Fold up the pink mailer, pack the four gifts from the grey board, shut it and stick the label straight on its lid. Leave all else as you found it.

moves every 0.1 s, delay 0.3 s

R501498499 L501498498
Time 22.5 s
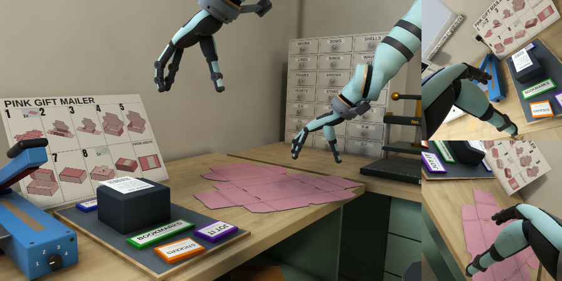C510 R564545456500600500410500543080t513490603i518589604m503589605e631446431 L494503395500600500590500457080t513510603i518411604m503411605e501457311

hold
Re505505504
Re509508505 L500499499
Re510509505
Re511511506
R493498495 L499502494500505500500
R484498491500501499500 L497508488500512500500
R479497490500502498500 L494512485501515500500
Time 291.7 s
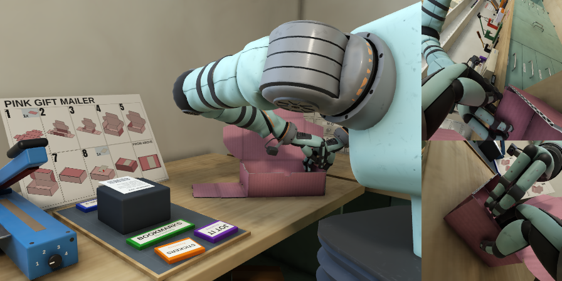C510 R578568501481597516402483491013t512527604i518552605m503552605e663482483 L578558490543587525411538524000t511457603i518462604m503456606e494507435

Rt500505500i500496500m500495500
Rt500504500i500494499m500496500
Rt500504500i500494499m500495500
Rt500499500i500495500m500495500
Rt500501500i499500500m500499500
Rt501511496i499494497m500497498
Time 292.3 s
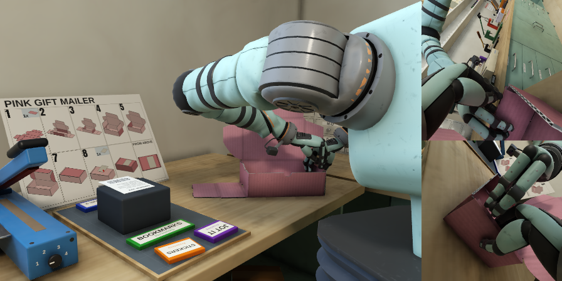C510 R578568501481597516402483491008t513528605i518549605m503549606e663482483 L578558490543587525411538524000t511457603i518462604m503456606e494507435

Rt503524490i499487494m501494496
Rt504531484i499482491m501490495
Rt504529485
Ri499482491m500490495
hold
Ri498482491
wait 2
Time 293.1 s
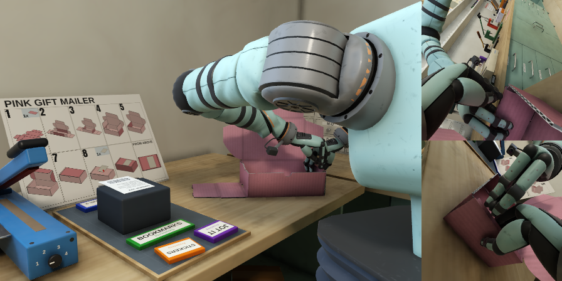C510 R578568501481597516402483491004t513531604i517547605m504548605e663482483 L578558490543587525411538524000t511457603i518462604m503456606e494507435

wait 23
L499500498t502499500
L498490497t502510503i501493502m500494501
Rt504527486m500489494 L498480496t500533505i502472505m499472503
R500499498500499500500 L496476494t502550502i502454502m499461502
R502499499500497500500 L493481491500495498500t500546500i500459501m500462499
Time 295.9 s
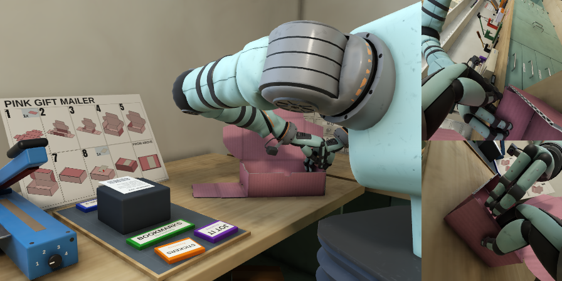C510 R578568501481597516402483491003t512532603i517547605m504548605e663482483 L577558490543587525410537524000t511457603i518462604m503457606e493505434

R503499502500495501500 L490488488499490496500t502529496i497473496
R503499503500495501500 L488492487498489495500i497487497m501488497
R504499504500495501500 L488493487498489495500
R504499503500494501500 L489492487499489495500i500497499
R504499502500494501500 L489491487499490495500
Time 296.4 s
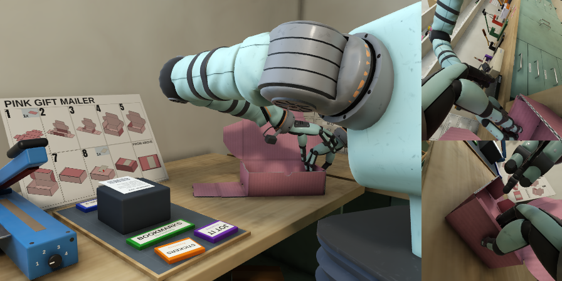C510 R579568502480597515403482486003t512532603i517548605m502548605e665485482 L573548486543586529410540514079t512506604i519416606m503414607e484500428

R504499502499494501500 L489492487498490495500t500501500
R504499502500494501500 L489493487498489495500
R503499502500495501500 L489493487498489496500
R503498503500495501500 L490493488498489496500
R504498503500494501500t503527487i499481491 L490493489499489495500
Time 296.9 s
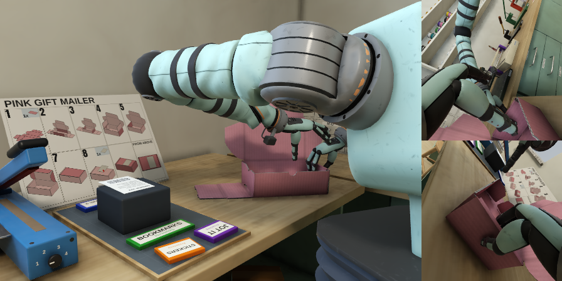C510 R581568504477597512405480475003t513532603i517548605m502548604e669490482 L567544479544583535413549494080t513510603i518411604m503410606e474498418

R504499503499494501500 L490494489499489495500
R504499503500494502500 L491494489499489496500
R505500503500494501500 L491493488498489496500
R505499504500495501500 L490492487498489495500
R505499504500495501500 L489491487499489495500
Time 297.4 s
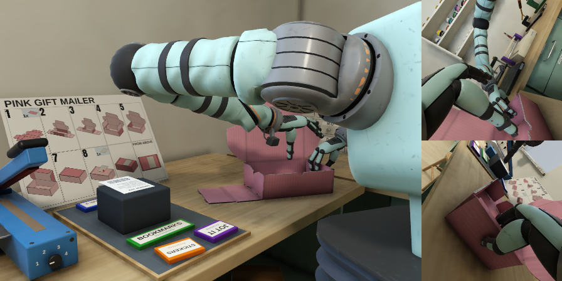C510 R583568506474596508409478465003t513531604i519547605m502548605e670494482 L561541474542580543421556474080t513511603i518411604m503410606e467495409

R504499504499494501500 L489491487499489496500
R504499504499494501500 L488493486499489496500
R504499504500495501500 L482500487500491495500
R504499503500495501500 L475507488501492494500
R503499502499496502500 L470509488502492494500e489524460
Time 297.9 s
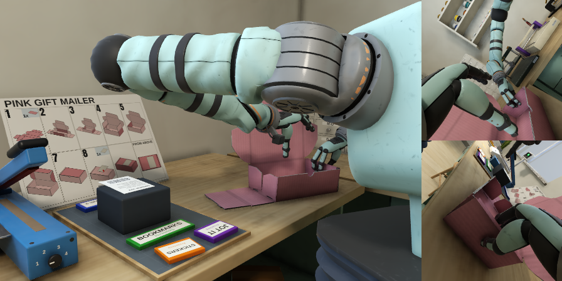C510 R585568509471596504414476455003t512531604i519547605m502548605e668496482 L555537467539578549434561456080t513511603i518411604m503410606e462493399

R502499501498499504500 L469509489503493494500e492523459
R503500500497500505500 L471509489503493495500e495525458
R503500501497500505500 L471509489502492495500e499526458
R503500501498500505500 L471508489502492494500e502525458
R502500500498500504500 L472507489503492494500e505526458
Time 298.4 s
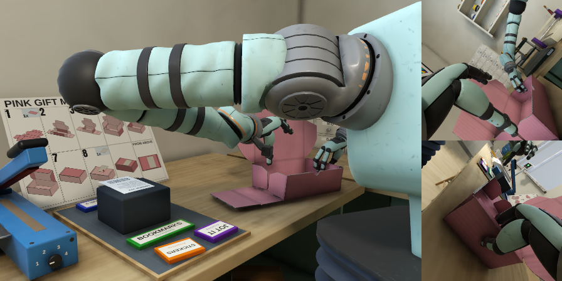C510 R587568511467594500418472450003t512531604i519547605m502548605e668500482 L540541461539572558448569449080t513511603i518411604m503410606e457505376

R501500500498500502500 L472507489503492494500e509530457
L471510490503492495500e510525462
L475518495503493496500e506513481
L483523500503496496500
L489521502503498497500
